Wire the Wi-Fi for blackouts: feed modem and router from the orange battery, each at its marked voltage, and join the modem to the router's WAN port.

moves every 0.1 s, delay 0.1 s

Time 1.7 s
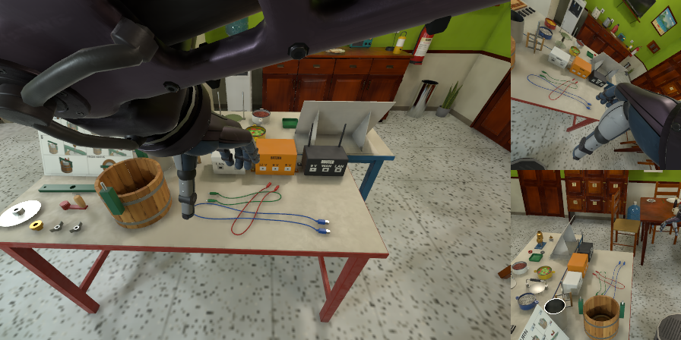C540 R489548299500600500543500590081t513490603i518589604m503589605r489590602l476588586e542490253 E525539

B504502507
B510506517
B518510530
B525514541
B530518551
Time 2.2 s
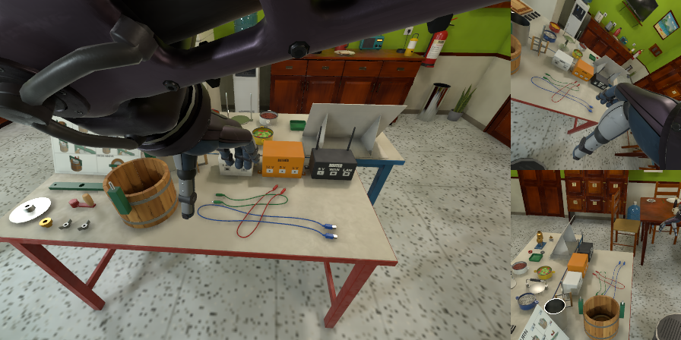C539 R489548299500600500543500590081t513490603i518589604m503589605r489590602l476588586e542490255 E525539

B535521560
B539524567
B543526573
B545528576
B546529579
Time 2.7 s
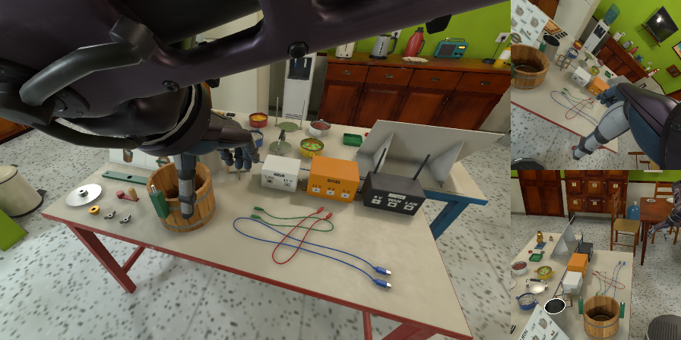C539 R489548299500600500543500590081t513490603i518589604m503589605r489590602l476588586e542490254 E525539

B545528578
B543527576
B541526572
B539524567
B535521559
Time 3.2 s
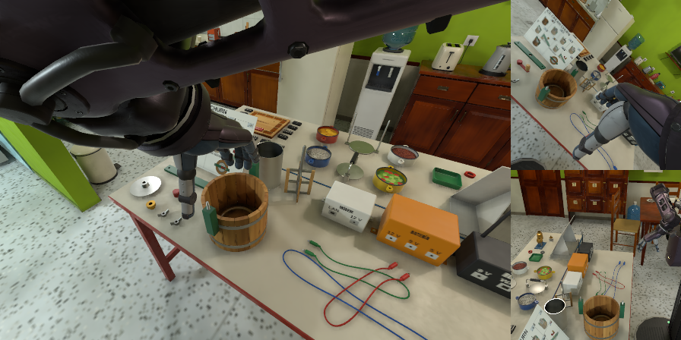C540 R489548299500600500543500590081t513490603i518589604m503589605r489590602l476588586e542490253 E525539

B530518550
B524514540
B517509529
B510505517
hold
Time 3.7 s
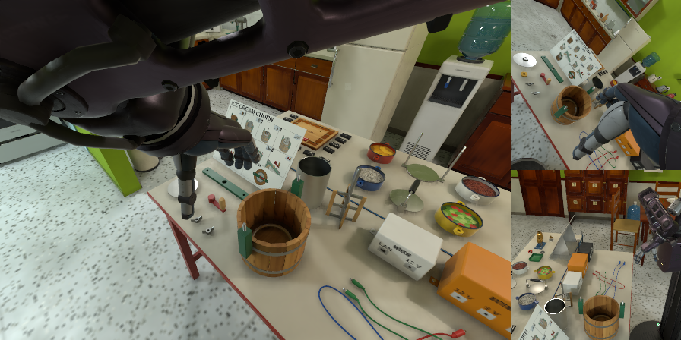C540 R489548299500600500543500590081t513490603i518589604m503589605r489590602l476588586e542490252 E525539

hold
hold
hold
hold
hold
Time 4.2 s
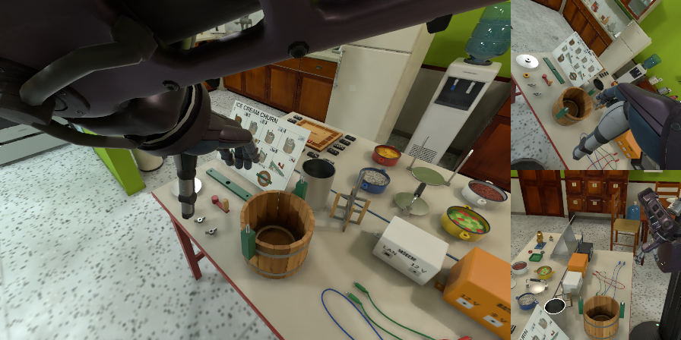C539 R489548299500600500543500590081t513490603i518589604m503589605r489590602l476588586e542490254 E525539

E491501
E469505
E438509
E405514
E377518
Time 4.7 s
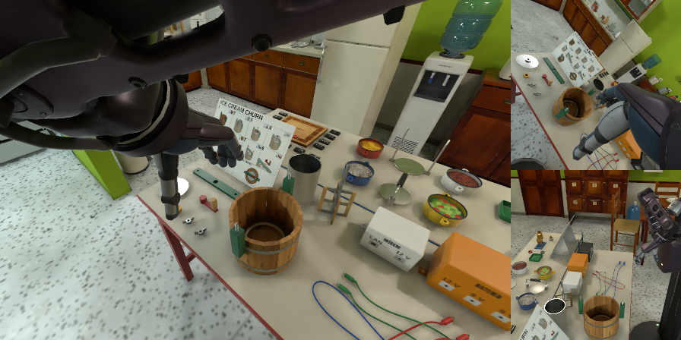C540 R482547297500600500533500594081t513490603i518589604m503589605r489590602l476588586e539490258 E519540

E357521
E346523
E346523
E355521
E375518
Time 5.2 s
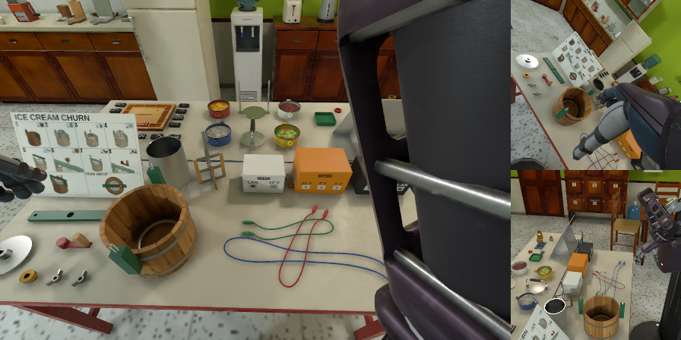C547 R440545266500600500461500592081t513490603i518589604m503589605r489590602l476588586e509487275 E477547

E404514
E439509
hold
hold
hold
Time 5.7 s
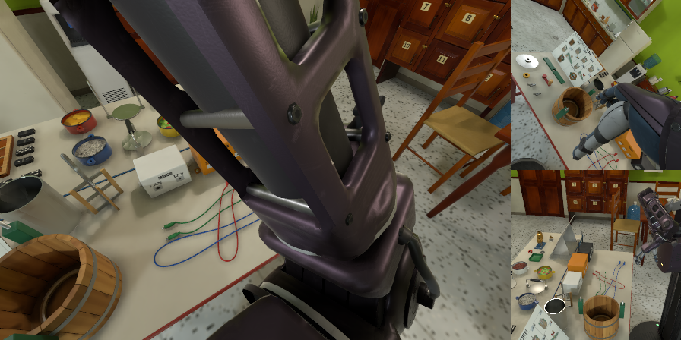C551 R429543233500600500422500562081t513490603i518589604m503589605r489590602l476588586e486486274 E449551

hold
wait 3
Rm500498500
Ri498500500m500483498r500489501l500497502
Ri496500500m500460486r500467495l501480506
Ri496500500m501452466r501448474l505453495
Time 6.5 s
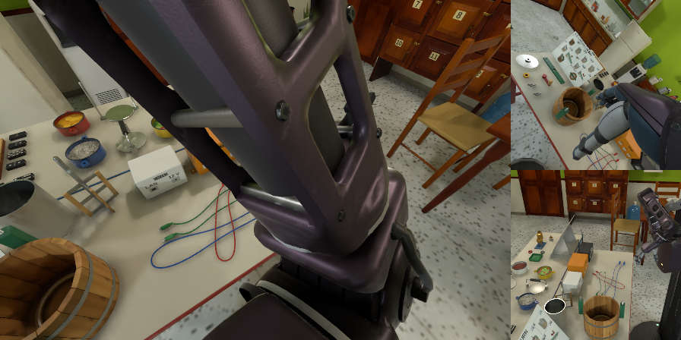C551 R429543232500600500421500561081t513490603i517589604m503579605r489584603l476586587e485486273 E448551

Ri497500500m502465461r502456458l506448471
Rm502485471r502477459l504466461
Rm501497487r500495477
Rr500500492l500501488
Rr500500498l500501496
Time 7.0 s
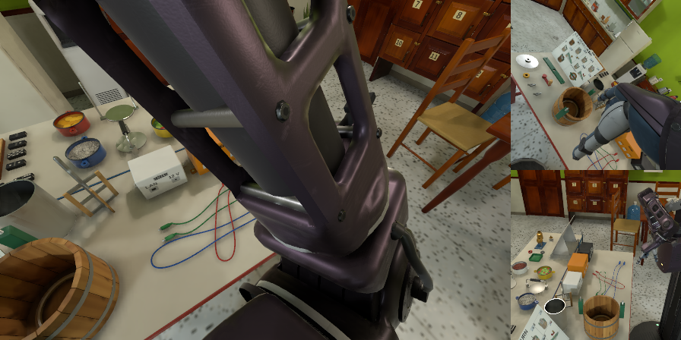C551 R429543232500600500421500561061t513489603i513589604m505536563r491534557l482532554e485486273 E448551

R500497500r501500499l500501497e500497500
R500489500l501500498e500489500
R500481499r500500499e500481500
R500478499e500477500
R500480499e499479500
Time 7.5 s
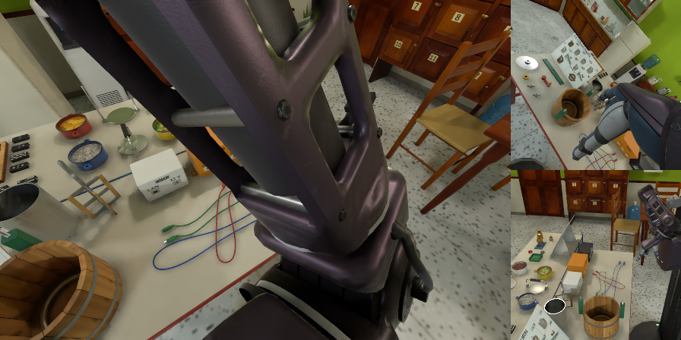C551 R429543232500600500421500561061t513489603i513589604m505537563r492534556l482533551e485487273 E448551

R500487500e500486500
hold
hold
hold
hold
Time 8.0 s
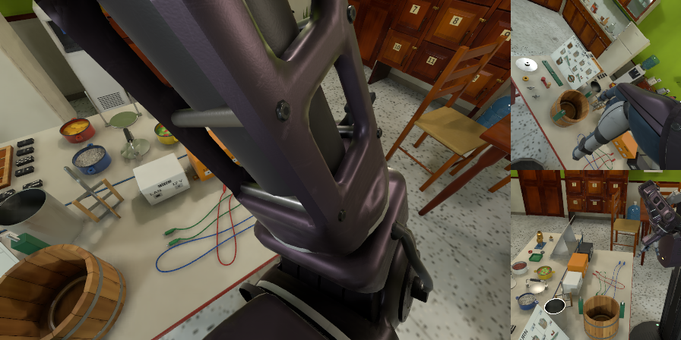C551 R429543232500600500421500561061t513489603i513589604m505537563r492534555l482533550e485486273 E448551

R501503508e507497504
R503506519e513494509
R506508530e518493517
R508510539e523494523
R510513547499499501500e525498533
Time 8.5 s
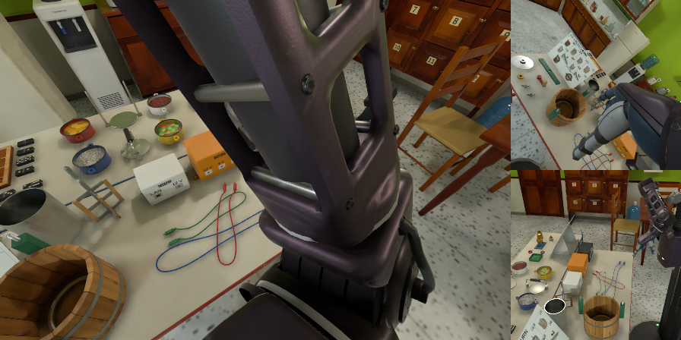C551 R431546241500600500421500561061t513489603i513589604m505537563r492534555l482533550e490484277 E448551

R511512548498498501500e523502539
R513502526499499500500
R513490500501501499500
R510483482503502499500
R507483478
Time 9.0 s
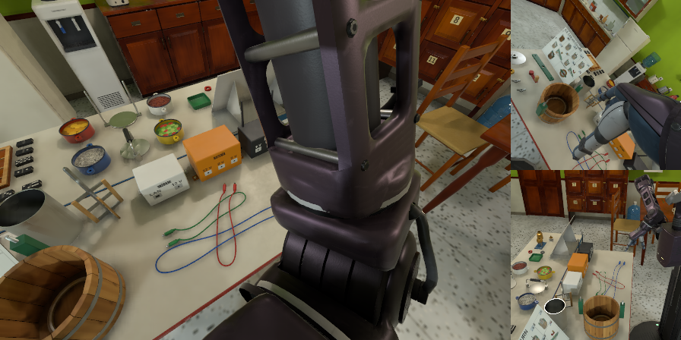C551 R437547253499600499421500561061t513489603i513589604m505537563r492534555l482533550e500483288 E448551

R503490486
R501496496
hold
hold
hold
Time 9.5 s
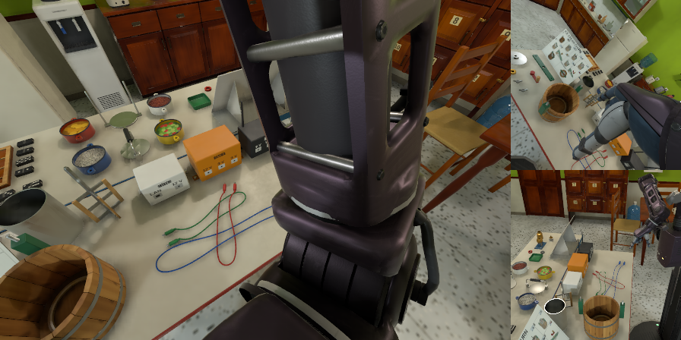C551 R439543250500600500421500561061t513489603i513589604m505537563r492534555l482533550e501481285 E448551

hold
hold
R499500498
hold
hold
R499500499
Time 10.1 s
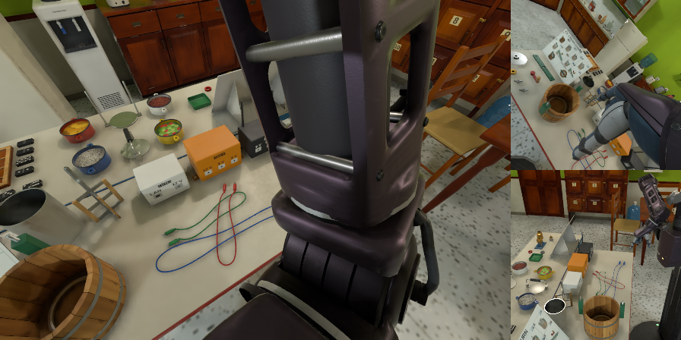C551 R439543249500600500421500561061t513489603i513589604m505537563r492534555l482533550e501481285 E448551

hold
hold
R504501509499500500500
R509501520499499500500
R514500531e521505528
R516500535e525506529
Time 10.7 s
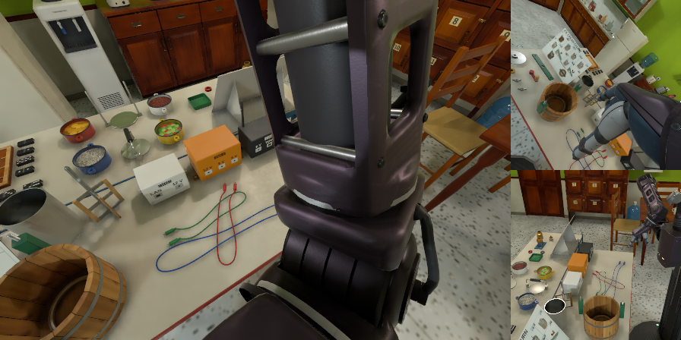C551 R441544255500600499421500561061t513489603i513589604m505537563r492534555l482533550e503482289 E448551

R517500532e524507526
R515500524501501499500e520506519
R508500512
R502500503
hold
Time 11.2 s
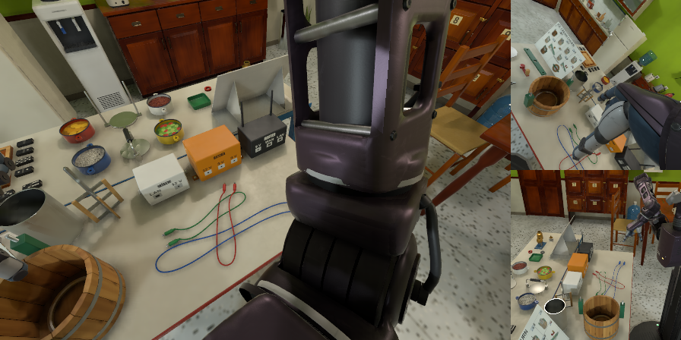C551 R448544267500600499421500561061t513489603i513589604m505537563r492534555l482533550e514485300 E448551

hold
hold
hold
hold
hold
R498501498499501500500
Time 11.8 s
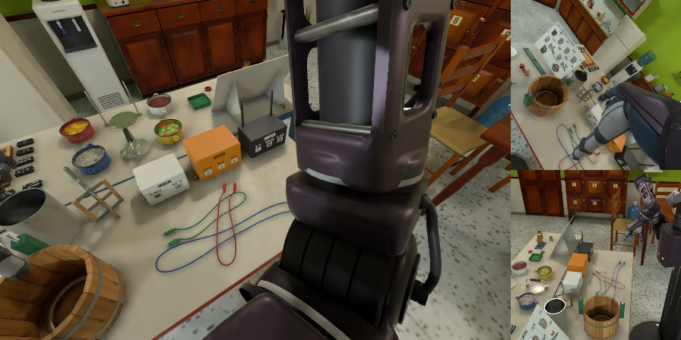C551 R448544267500600500421501561061t513489603i513589604m505537563r492534555l482533550e514485300 E448551

R498502498497501500500e497504506
R497503498495502500500e495507511
R497504499493502500500
R496505498491503500500e493510515
R496506498489504500500e491514519
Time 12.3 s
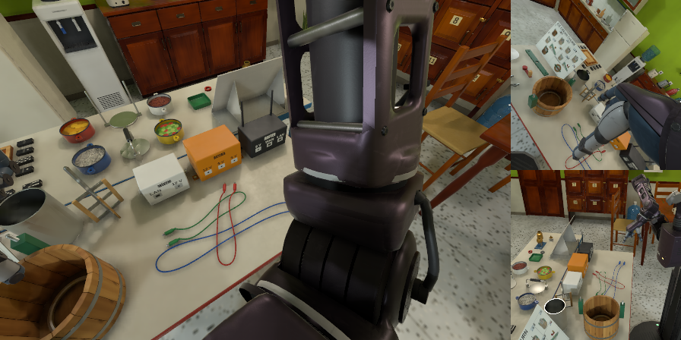C551 R447545267500600493422505563061t513489603i513589604m505537563r492534555l482533550e512487303 E448551

R495507498487505500500e491517522
R494508499485506500500e491520523
R494509500483507499500e491523525
R494509501482509499500e491527526
R494510501481510498500e492530527
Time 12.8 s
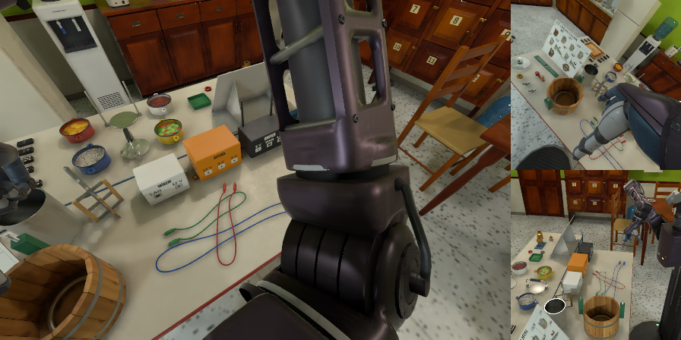C551 R445548266498595469429521567061t513489603i513589604m505537563r492534555l482533550e508496315 E448551

R494511503479512498500e493534527
R494512505478513497500e495538527
R494514508477515496500e498542527
R494515511477517495500e501545525
R495517514477519493500e504547523
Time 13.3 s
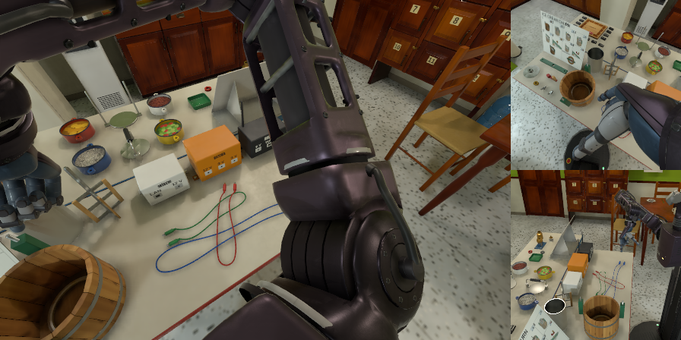C551 R442554267492577437446550568061t513489603i513589604m505537563r492534555l482533550e505515328 E448551

R496520516476521492500e508549521
R497523518476523491500e512551519
R499527521477525489500e517551516
R501530524477526488500e521549511
R504533526478527486500
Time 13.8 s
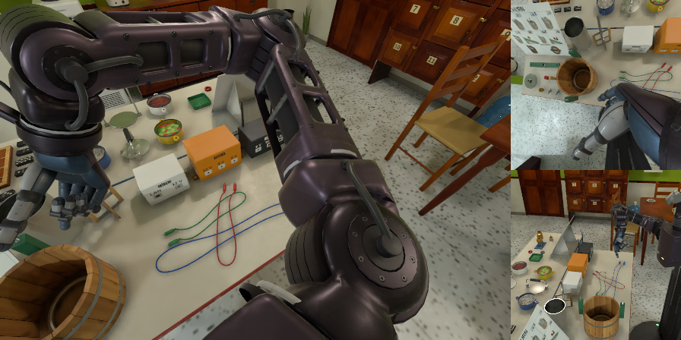C551 R439564276471548417481582554061t513489603i513589604m505537563r492534555l482533550e509540338 E448551

R508537528479529484500
R513541528480530483500
R517544529482530481500e533552497
R522546529483531479500e534554493
R528550529484532477500e540539490
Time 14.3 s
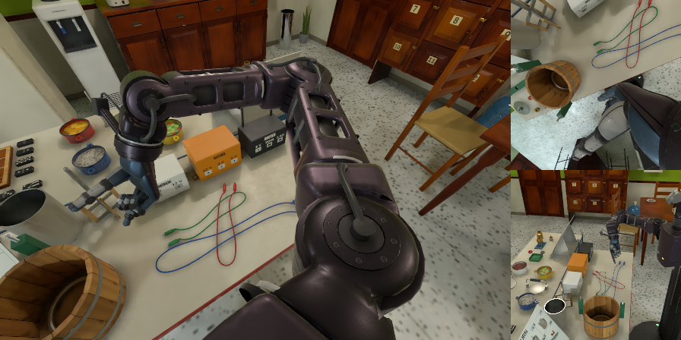C551 R443583291440530426526595518061t513489603i513589604m505537563r492534555l482533550e525560341 E448551

R533549526487531477500e541521489
R539548523489530476500e542513488
R544546521490530474500e541505488
R548544519492529473500e538501487
R550541517494527473500e535495488
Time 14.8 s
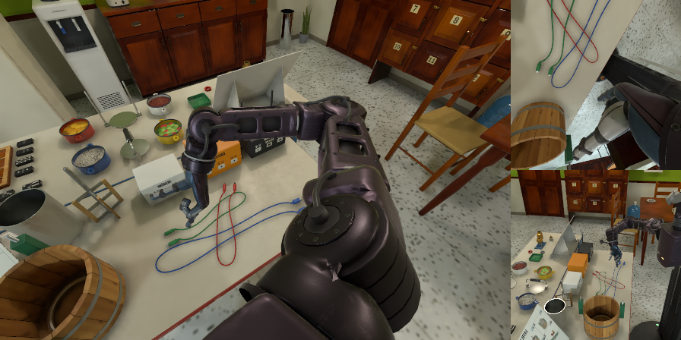C551 R461609306422546458560575470061t513489603i513589604m505537563r492534555l482533550e546572335 E448551

R553537515495525473500e531488489
R556533513497525472500e527484490
R556528510499523472500e523480492
R555523508500521472500e517479494
R553517507501519473500e512477496
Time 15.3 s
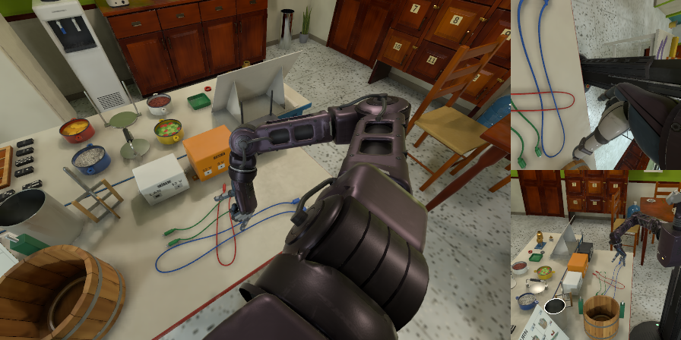C551 R490628315439578486565540435061t513489603i513589604m505537563r492534555l482533550e562565329 E448551

R551513506503517474500
R548509504504515474500
R544505503504513475500
R541503503504511477500e498483502
R537501503505510478500e492479505
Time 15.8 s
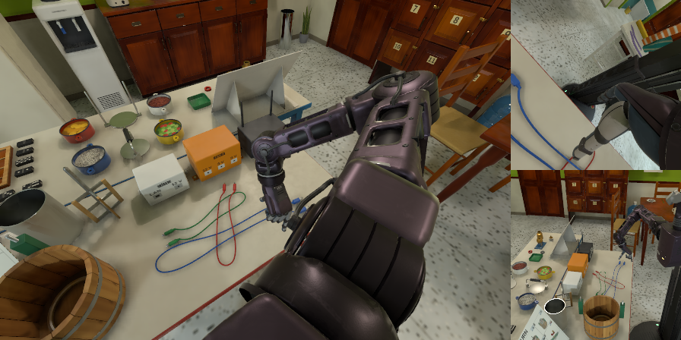C551 R517635319479598503555515418061t513489603i513589604m505537563r492534555l482533550e566554328 E448551

R532500502505508480500e487480507
R528499501505507481500e486484507
R524498500505505483500e488488506
R521497500505504484500e487492506
R518497500504504486500e486492506
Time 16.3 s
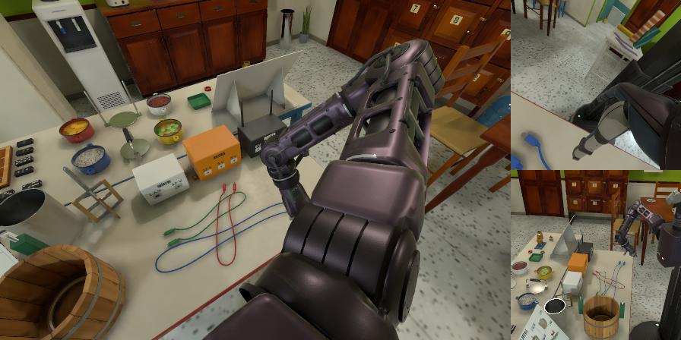C551 R535635320515598513546505411061t513489603i513589604m505537563r492534555l482533550e560545331 E448551

R516498500504503487500e486495506
R513498499504502488500e486496506
R510498499503501490500e488498505
R508499499503501492500e488497505
R506499499502501493500
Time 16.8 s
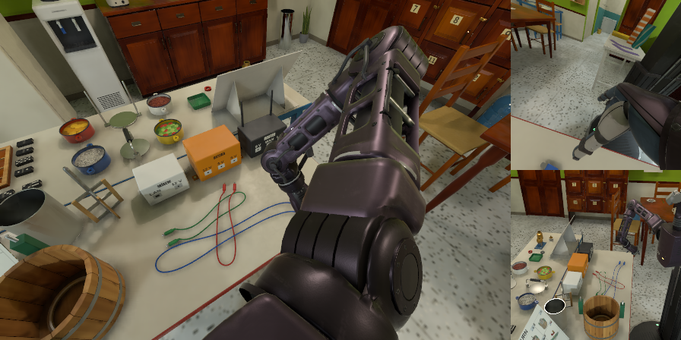C551 R544634321537591518542501409061t513489603i513589604m505537563r492534555l482533550e553542334 E448551

R505499499502501494500
R503499499501500496500
R502499499501500498500
hold
R500500499
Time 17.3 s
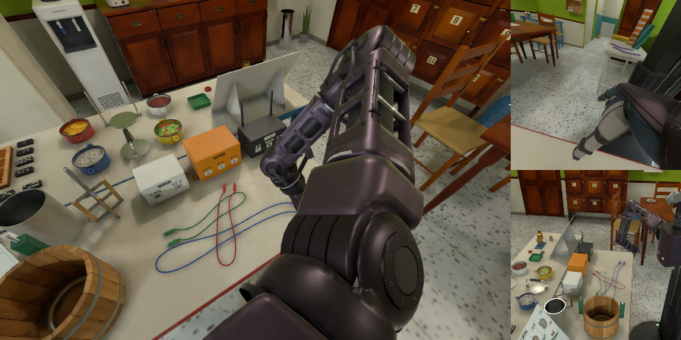C551 R547634321545587520542500409061t513489603i513589604m505537563r492534555l482533550e550542335 E448551

hold
hold
R509501499t500502501i500498501e496495500
R520504499t500512501i500489501
R529511498500499501500
R534520495500498502500t500513500i500487500
